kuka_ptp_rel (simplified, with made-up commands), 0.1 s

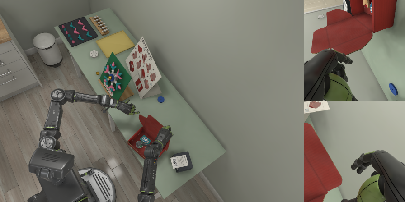R joints 124 34 -109 87 77 -41 25, 644 -110 1187, 49 -7 -87, 73 58 37, 64, tips 15 7 125, 24 87 126, 6 86 125, -10 40 66, -21 39 59. L joints 93 60 -95 100 79 -23 -59, 624 225 1035, 86 10 -50, -9 99 4, 72, tips 15 12 123, 16 -106 124, 6 -43 74, -10 -40 66, -21 -39 60. Torso joints 396. Base. Camera 224 -346 2444, 34 34 -88, 82 -57 10

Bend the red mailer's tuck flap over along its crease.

R: PTP_REL {A1 -0.48, A2 -2.32, A3 0.54, A4 -1.53, A5 -0.47, A6 -1.43, A7 4.25}
R: GRIP(43.1)
R: SET_thumb({thumb_x 1.0, thumb_y 14.2, thumb_z -1.0})
R: SET_index({index_x -1.0, index_y -7.5, index_z 0.0})
R: SET_middle({middle_x 0.0, middle_y -7.1, middle_z -1.0})
R: SET_ring({ring_x 0.4, ring_y 0.0, ring_z -1.5})
R: SET_little({little_x -0.2, little_y 0.0, little_z -2.0})
L: GRIP(71.7)
